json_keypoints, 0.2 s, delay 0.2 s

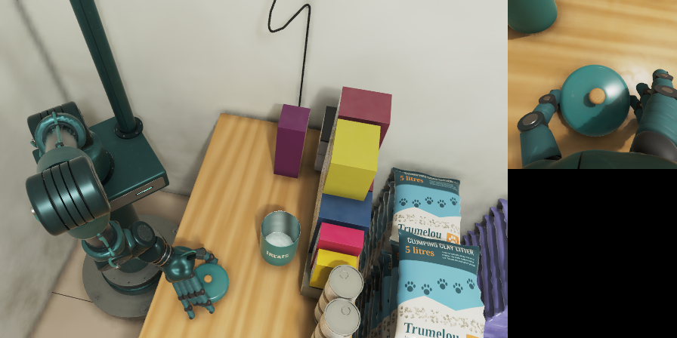R 472 161 23, 47 49 -73, 77 -63 7, 108, tips 0 -57 145, 35 89 140, 12 74 145, -12 64 145, -35 96 135. Camera 875 46 1157, -47 30 -83, 53 85 1
{"arm": {"points": [415.9, 101.8, 111.4, 422.2, 201.7, 19.1, 521.6, 120.8, 27.7], "thumb": [0.0, -57.5, 144.9], "index": [34.5, 89.0, 139.8], "middle": [11.5, 74.1, 145.4], "ring": [-11.5, 64.2, 145.2], "little": [-34.5, 96.5, 134.6]}}

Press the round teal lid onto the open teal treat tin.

{"arm": {"points": [415.5, 107.6, 166.7, 428.8, 203.4, 74.8, 517.0, 127.9, 82.6], "thumb": [0.0, -29.3, 144.1], "index": [34.5, 89.1, 139.7], "middle": [11.5, 80.0, 144.2], "ring": [-11.5, 23.4, 144.9], "little": [-34.5, 95.9, 135.2]}}
